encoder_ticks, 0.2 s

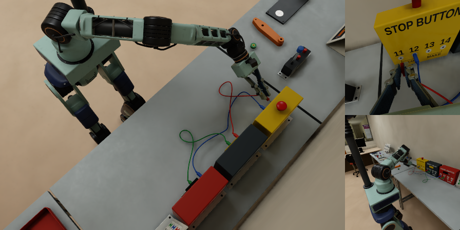R joints -24 76 40 68 -118 59 -66, 681 431 74, 80 -3 -59, -3 -100 1, 11. Torso joints 398. Base. Camera 823 -237 1174, -30 28 -91, 73 69 -3
1771,2915,2507,2826,711,2714,1300,11,398,0,0,2048

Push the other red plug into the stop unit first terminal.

1769,2927,2501,2793,714,2696,1280,0,398,0,0,2048
